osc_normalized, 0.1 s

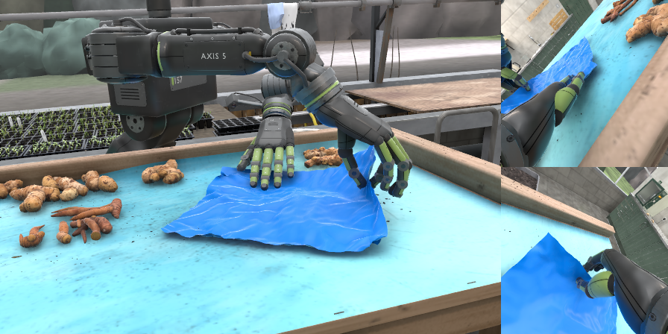R 677 -348 946, 0 0 -100, 97 23 0, 15, tips 22 45 122, 22 60 123, 4 91 125, -12 96 121, -25 78 108. L 452 -233 872, 6 -14 -99, -33 93 -15, 30, tips 55 -104 74, 26 -142 98, 4 -155 100, -18 -143 99, -40 -123 85. Camera 843 -971 1181, -48 82 -31, 87 49 -5

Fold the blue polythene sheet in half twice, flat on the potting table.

[-0.036, -0.009, 0.074, 0.021, -0.087, 0.000, 1.00, 0.000, 0.000, 0.000, 0.000, 0.000, 0.000, 0.000, 0.000, 0.000, 0.000, 0.000, 0.000, -0.002, 0.007, 0.001, 0.000, 0.000, 0.000, 0.000, 0.000, 0.000, 0.40, 0.000, 0.000, 0.000, 0.000, 0.000, 0.000, 0.000, 0.000, 0.000, 0.000, 0.000, 0.000, 0.000, 0.000, 0.000]
